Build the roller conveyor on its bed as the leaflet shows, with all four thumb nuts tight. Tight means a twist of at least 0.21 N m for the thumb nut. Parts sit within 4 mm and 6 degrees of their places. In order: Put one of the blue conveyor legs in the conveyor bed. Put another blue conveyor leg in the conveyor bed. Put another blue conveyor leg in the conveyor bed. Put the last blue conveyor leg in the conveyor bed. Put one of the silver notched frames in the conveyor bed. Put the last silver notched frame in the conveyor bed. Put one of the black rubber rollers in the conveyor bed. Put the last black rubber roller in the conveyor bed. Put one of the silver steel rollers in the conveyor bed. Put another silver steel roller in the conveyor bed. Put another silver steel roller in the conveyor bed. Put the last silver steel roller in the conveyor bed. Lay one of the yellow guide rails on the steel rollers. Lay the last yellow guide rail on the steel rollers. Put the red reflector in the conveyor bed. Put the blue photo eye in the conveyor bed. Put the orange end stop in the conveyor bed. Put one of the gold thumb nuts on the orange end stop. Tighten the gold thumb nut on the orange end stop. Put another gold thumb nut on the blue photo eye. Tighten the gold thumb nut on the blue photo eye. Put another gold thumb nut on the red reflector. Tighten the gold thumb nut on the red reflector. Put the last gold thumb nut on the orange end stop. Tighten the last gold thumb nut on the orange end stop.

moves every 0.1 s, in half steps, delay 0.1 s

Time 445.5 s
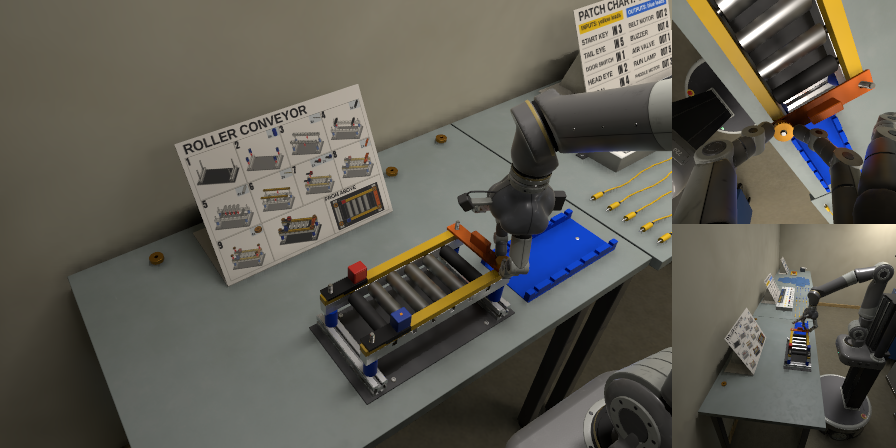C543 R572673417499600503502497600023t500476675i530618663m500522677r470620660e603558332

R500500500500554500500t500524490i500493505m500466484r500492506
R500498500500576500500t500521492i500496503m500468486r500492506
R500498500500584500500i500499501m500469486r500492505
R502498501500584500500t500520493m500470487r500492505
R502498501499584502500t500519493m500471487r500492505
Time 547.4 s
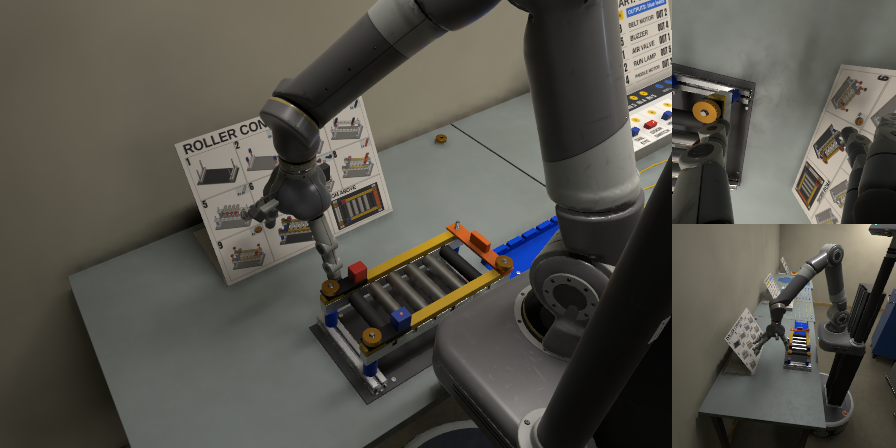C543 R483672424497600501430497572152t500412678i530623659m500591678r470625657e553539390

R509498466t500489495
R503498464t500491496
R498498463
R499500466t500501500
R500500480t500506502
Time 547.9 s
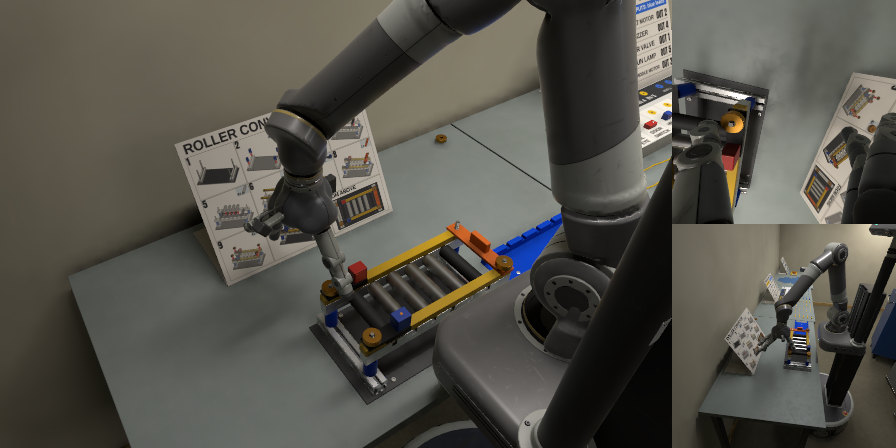C543 R484672414497600501431497572152t500401673i530623659m500591678r470625657e556538386

Rt500506503
hold
Rt500502501
R501500498500498500500
R503500487500488500500
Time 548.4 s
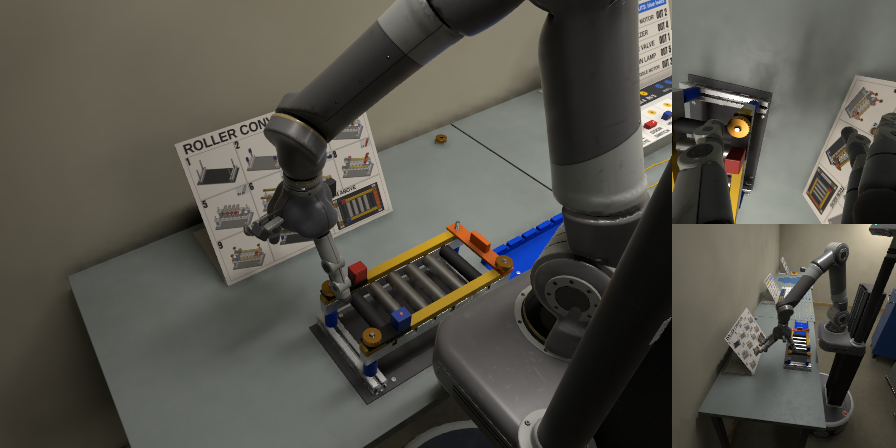C543 R484672414497600501431497572152t500407676i530623659m500591678r470625657e556538386

R507500475500476500500t500504500i500502498m500495500
R512500471500470500500t500512500m500487500
R517502472500470500500t500512500m500487500
R519504476499472502500t500510500i500502498m500488500
R517504478497472500500t500508499m500488500
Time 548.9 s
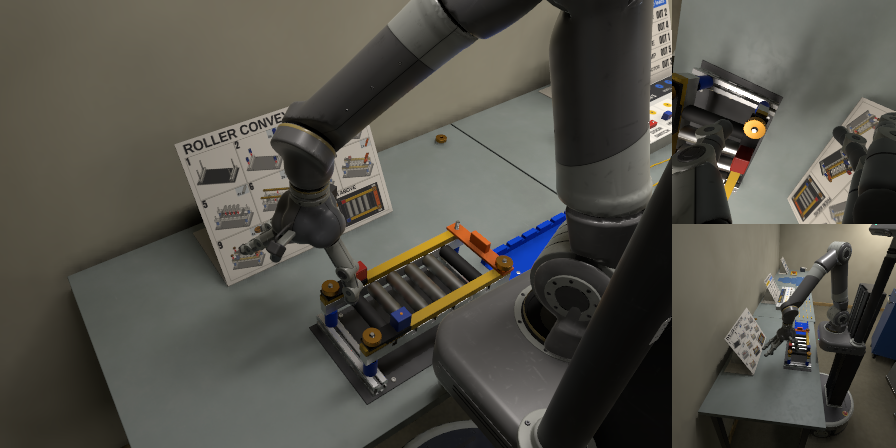C543 R488672406496600500414497551133t500420676i530622659m500576678r470625657e559536383

R516502482498470499500t500507499m500488500
R517502485500470500500t500506499m500488500
R517502488500472500500t500507500m500488500
R520502490500472500500t500508500m500488500
R517502495500472500500t500509500m500488500
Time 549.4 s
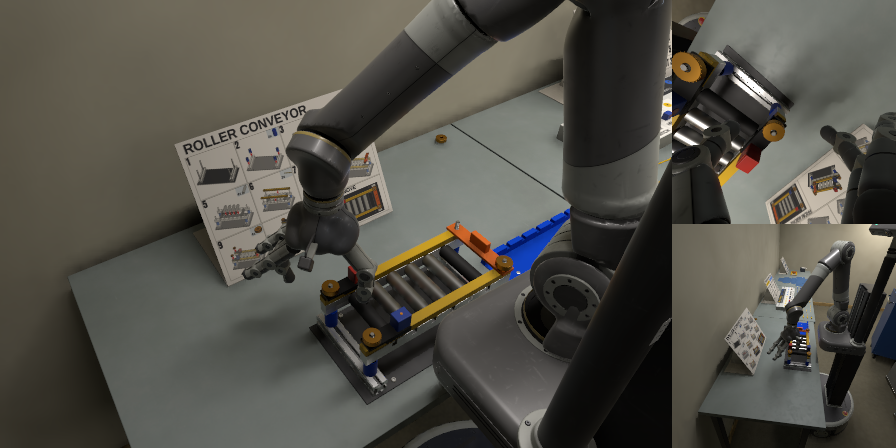C543 R493673402497600499403497525104t500430676i530622660m500557678r470625657e563535380

R515502497500474500500t500509500m500488500
R508500499498484499500t500510500m500488500
Rt500510500m500488500
R499500502500500500500t500510500m500488500
Rt500510500m500488500
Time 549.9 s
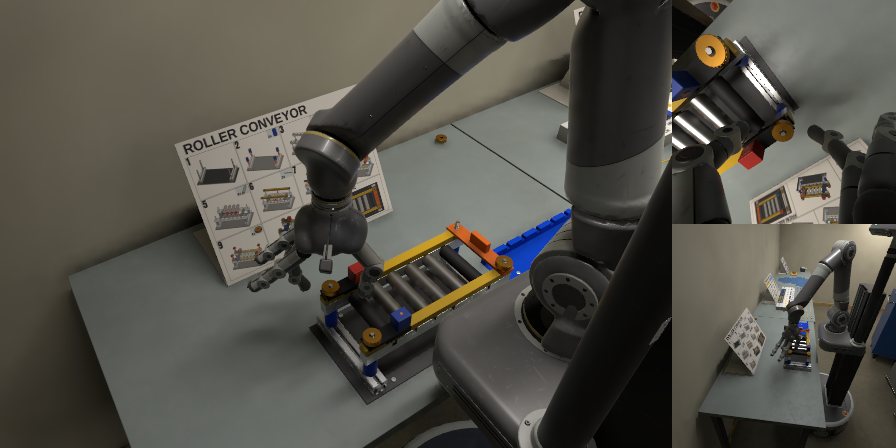C543 R495673402497600498401497512073t500443676i530622660m500539678r470625657e564535380

Rt500509500m500495500
Rt500511500m500495500
Rt500512500m500496500
Rt500512500
Rt500512500
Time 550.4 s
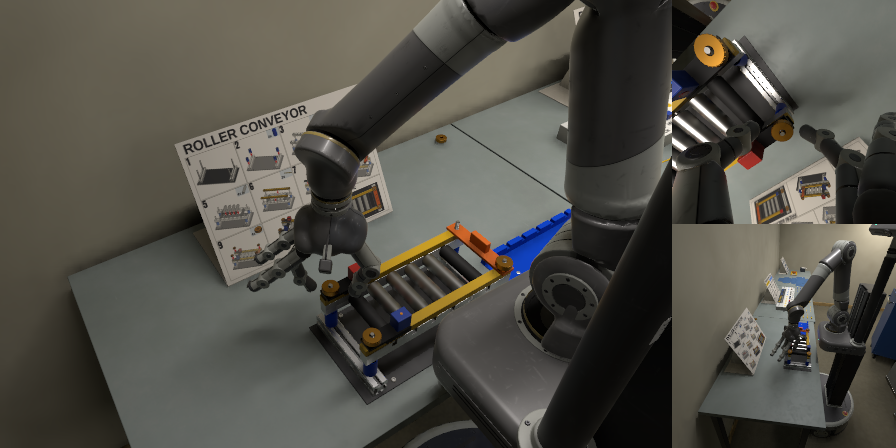C543 R495673402497600498401497513049t500458676i530622660m500530678r470625657e564535380

Rt500503499m500494499
Rt500511497i500499500m500481494r500496503
Rt500502500i500503497m500498500r500500499
Rt500510498i500501499m500492497r500497503
R504498498t500501501i500505496m500510502r500503498
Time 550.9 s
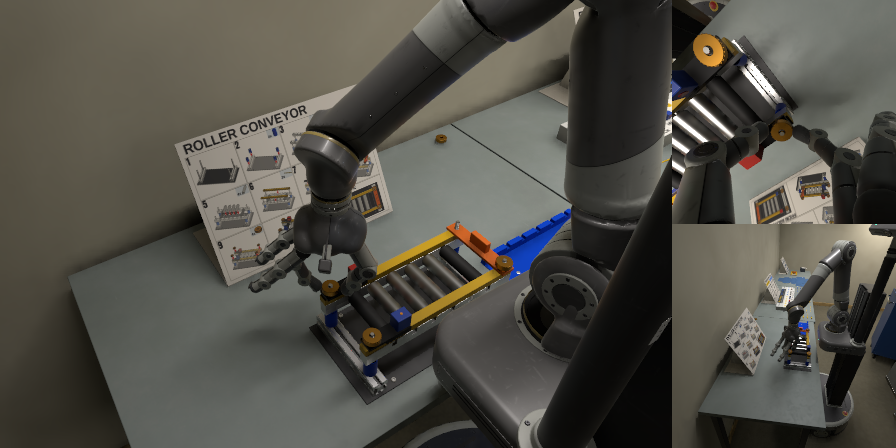C543 R495673402497600498401497513031t500468675i530619662m500522676r470623658e564535380

Rt500505501i500505495m500504502
R503498500
Rt500505499i500502498m500488497r500499501
Rt500502500i500505496m500497500r500500499
Rt500504500
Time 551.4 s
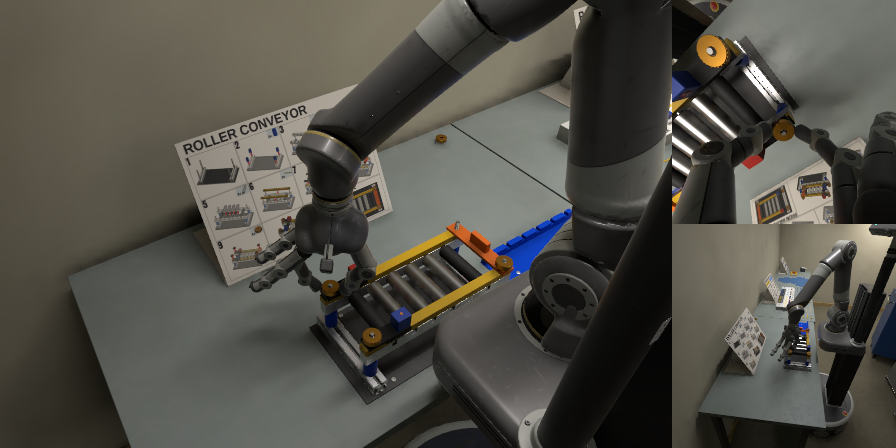C543 R495673402497600498401497513027t500473675i530620661m500523677r470624658e564535379

Rt500508498i500504497m500488496r500499500
Rt500519493i500498501m500471487r500498501
Rt500528488i500493505m500457477r500496503
R500500500500512500500t500527488i500492506r500495504
R500498500500536500500t500528488i500492506m500458478r500496503
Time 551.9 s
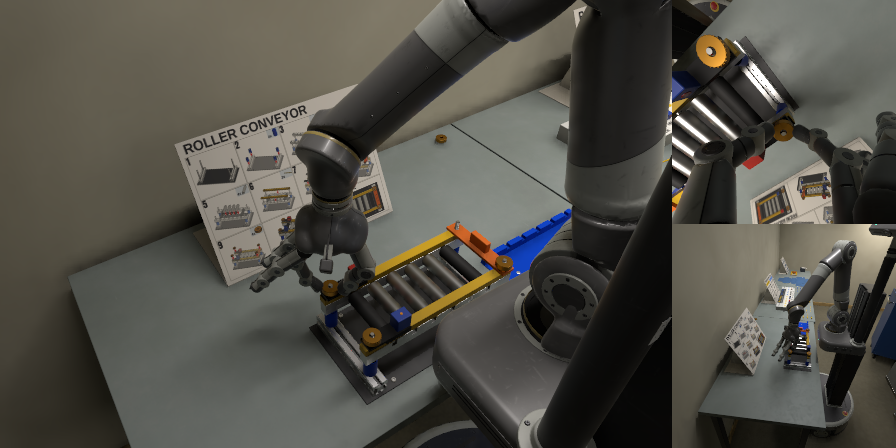C543 R495673402497600498401497517023t500475675i530617663m500521677r470612667e564535379

R500498500500552500500i500492505r500497502
R500498500500556500500i500492505
R500498500500556500500i500492505r500499500
R500498500500556500500i500492505
R500498500500556500500i500492505
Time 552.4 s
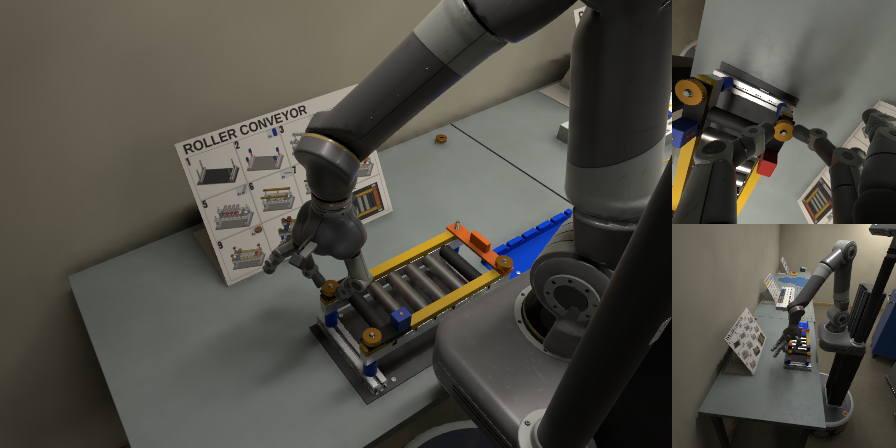C543 R495673402497600500423498564022t500476675i530605671m500521677r470604673e564535379

R501498498500556500500i500491504r500504497
R501498498500556500500
R500498500500556500500i500495502
R500498500500554500500
R500498500500556500500
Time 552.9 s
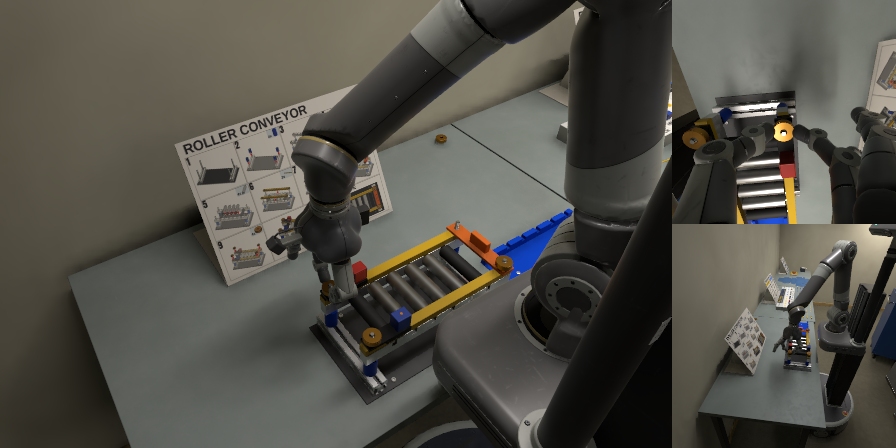C543 R494673403497600502467498594022t500476675i530595676m500521677r470602674e563535378

R500498500500556500500
R500498500500556500500
R498498499500556500500
R498498499500556500500
R500498500500542500500
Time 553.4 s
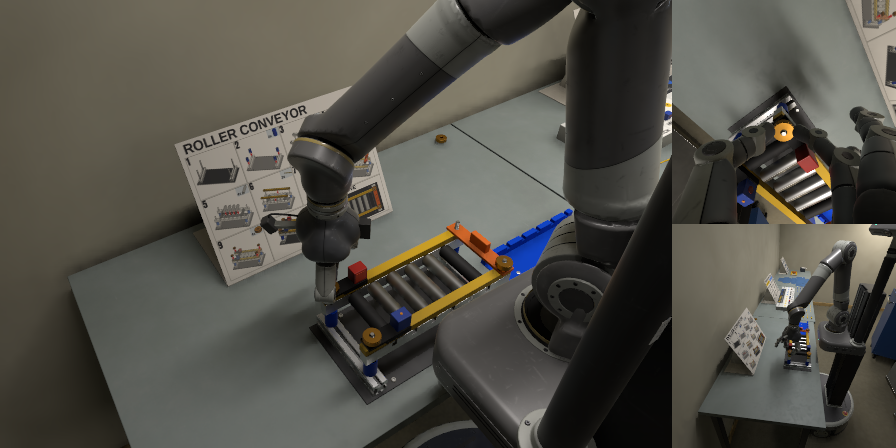C543 R494673403499600503521497598022t500476675i530595676m500521677r470602674e562535379

R500498500500520500500
hold
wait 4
R498496499
hold
hold
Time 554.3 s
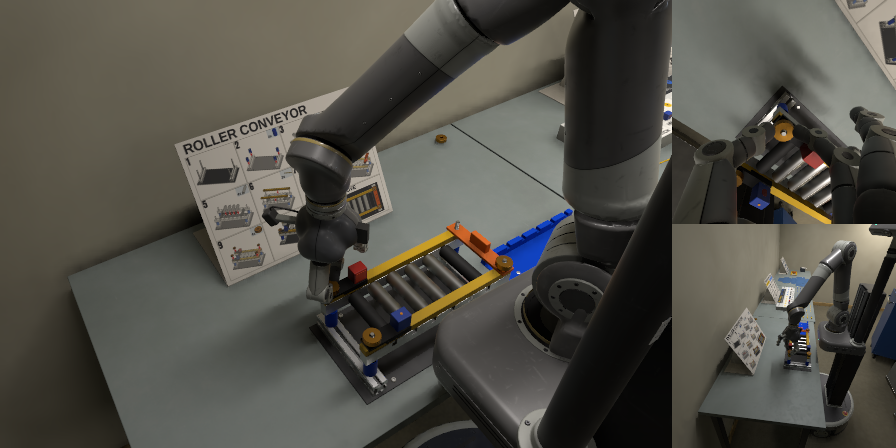C543 R494673403499600503529497596022t500476675i530595676m500521677r470602674e562535379

Rt500520492m500467485r500505497
Rt500507498m500488496r500502499
Rt500499500m500501500r500501500
Rt500498500m500502500
Rt500497500m500502500r500499500
Rt500496500m500502500r500498501
Rt500495500i500514493m500504499r500511493
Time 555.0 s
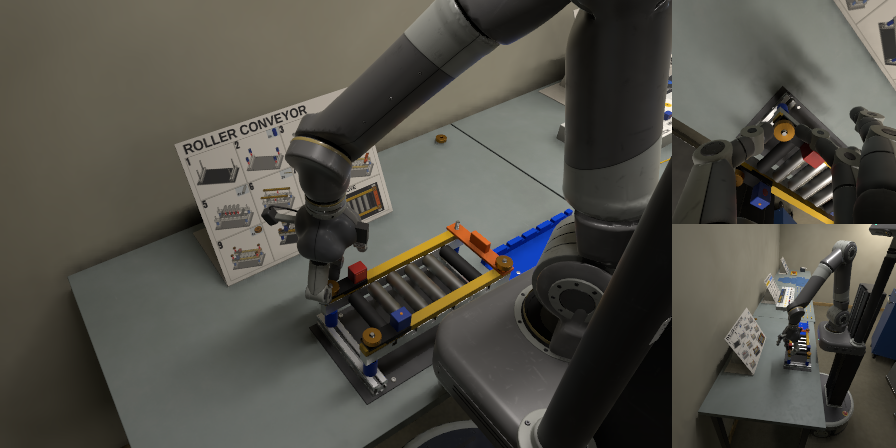C543 R494673403499600503529497596029t500473675i530595676m500525678r470602674e562535378

Ri500517491m500504500r500516490
Ri500517490r500512492
Ri500516489r500507494
Ri500513490r500505496
Ri500509492r500505495
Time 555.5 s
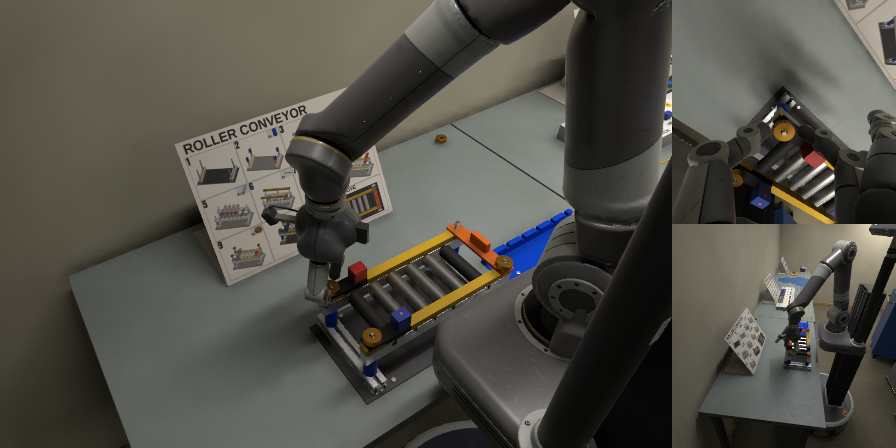C543 R494673403499600503530497596037t500469675i530617663m500529678r470615665e562535378

Ri500505496r500506495
Rr500505496
Ri500501499r500506495
hold
Rr500505496
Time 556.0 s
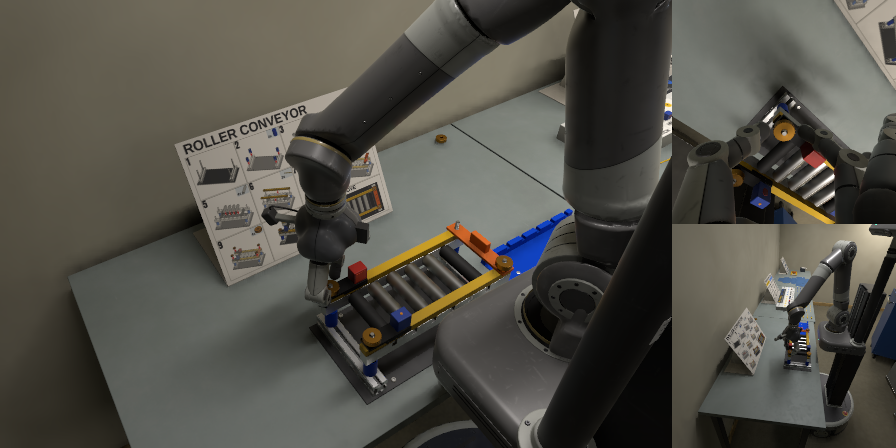C543 R494673403499600503530497596037t500469675i530624658m500529678r470620661e562535378

Rr500505496
R502502501
hold
hold
Rr500502498
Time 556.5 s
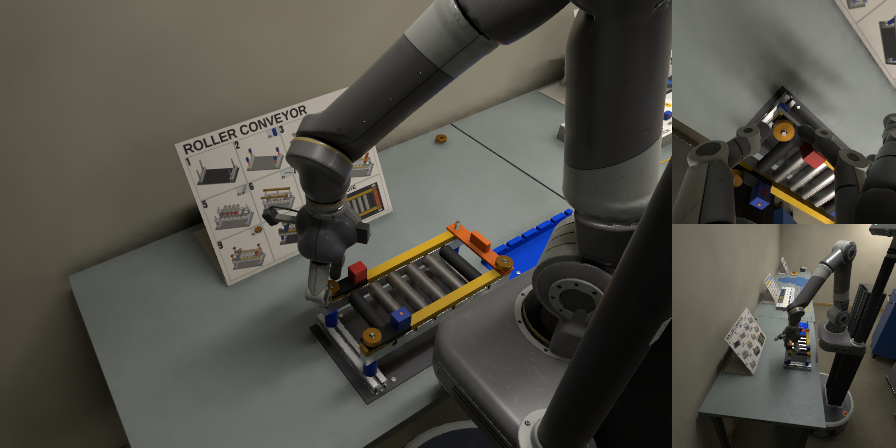C543 R494673403499600503530497596037t500469675i530624657m500529678r470623659e562535379

hold
R500500500500482500500
R500500500500452500500
R500498500500432500500
R500498500500426500500
R500500500500424500500
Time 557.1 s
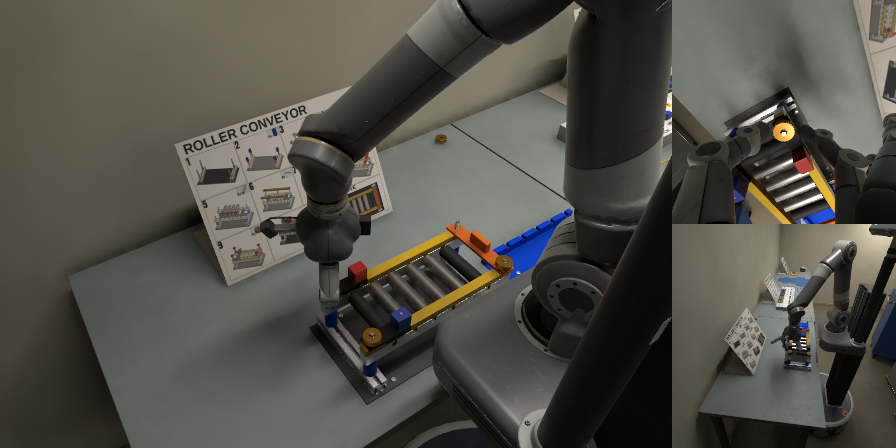C543 R494673403498600502484497599037t500469675i530624657m500529678r470623659e563535378

R502500501500424500500
R502500501500426500500
R500500500500426500500
R500500500500426500500
R500500500500426500500
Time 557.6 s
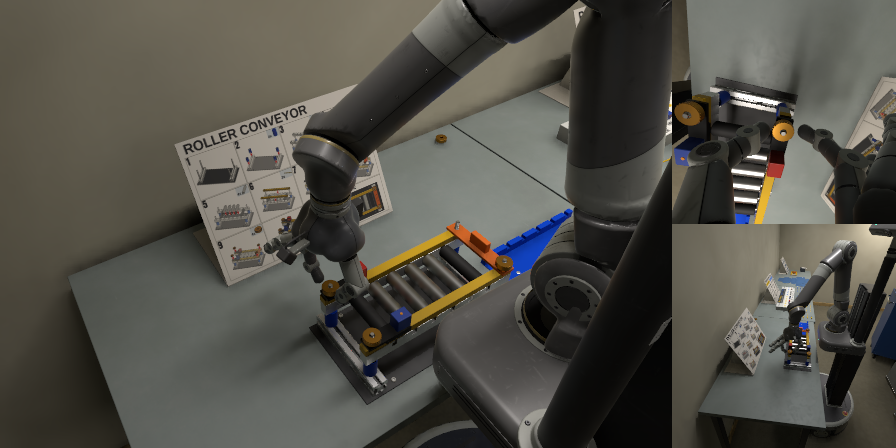C543 R494673402497600500422497563037t500469675i530624657m500529678r470623659e564535379

R501498498500426500500
R501498498500426500500
R502500501500444500500t500507500m500492500r500502498
R502500501500474500500t500502500m500496499
R500500500t500511497i500496503m500482494r500499500
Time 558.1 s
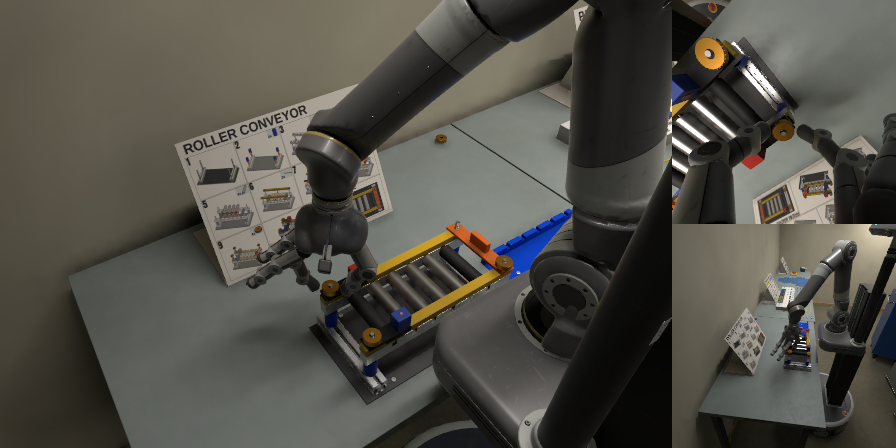C543 R495673402497600499401497512030t500472675i530624657m500525678r470622659e565535379

Rt500504500i500501500m500495500r500503497
Rt500501500m500499500
Rt500511497i500497503m500483494r500503497
Rt500522491i500493506m500466484r500498501
Rt500528488i500493506m500459478r500494505
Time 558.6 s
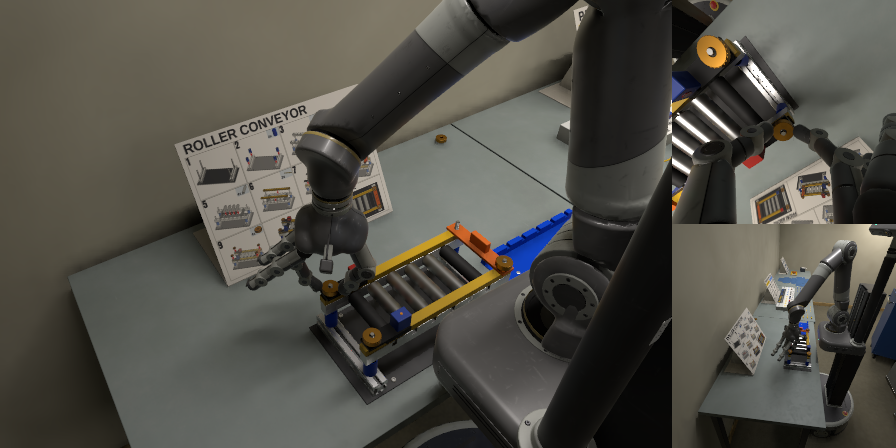C543 R495673402497600499401497513024t500474675i530621660m500521677r470618663e564535379

R502500501500512500500i500492506r500494504
R500500503500536500500t500528488i500492506m500459478r500496503
R500498503500552500500i500492506r500496503
R499498502500556500500i500492505r500494504
R500500500500556500500i500492505r500497502
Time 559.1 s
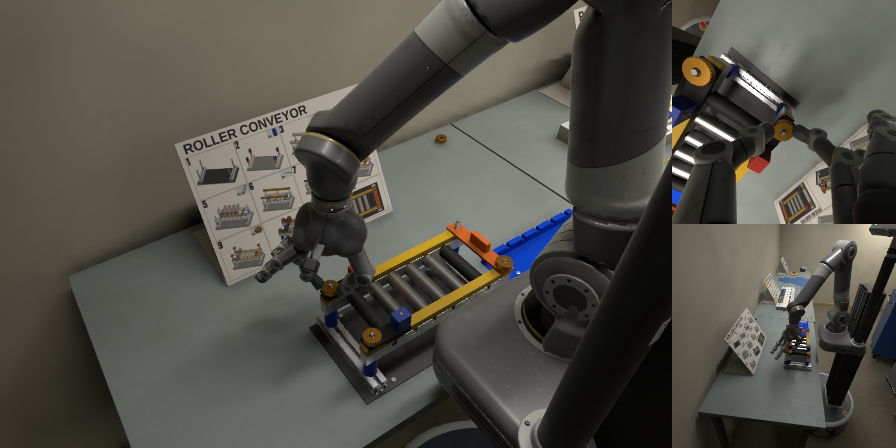C543 R495673402497600500411497545022t500475675i530610669m500521677r470609669e564535379

R500500500500558500500t500526489i500492505m500462480r500498501
R500500500500558500500t500520492i500492505m500469486r500497502
R500500500500556500500t500515495i500491504m500477491r500494503
R500500500500556500500t500513496i500496502m500479492r500495503
R500500500499556502500t500516494i500498501m500475489r500498501
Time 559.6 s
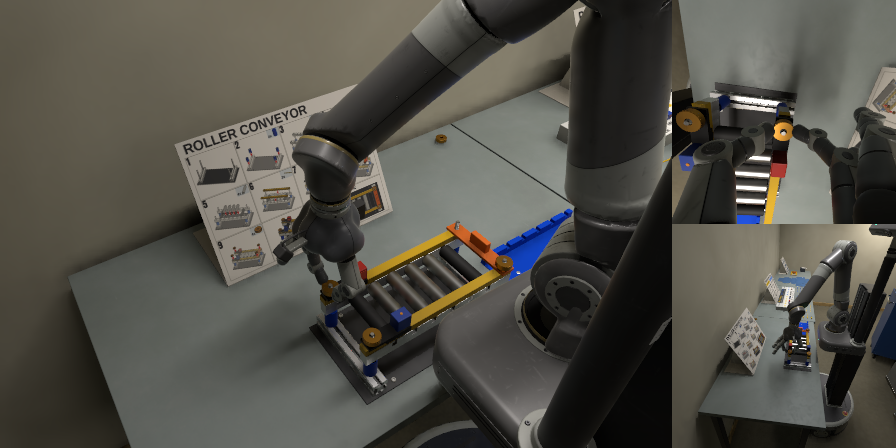C543 R494673403497600501447497585023t500475675i530597676m500521677r470602673e564535378

R500500500499558502500t500520493i500497501m500470487r500498501
R500500500500558500500t500523491i500498500m500466484r500499500
R498500499500558500500t500526489i500499500m500462481r500499500
R498500499500558500500t500528487i500499500m500459477r500498500
R504500501498558499500t500527488r500497501
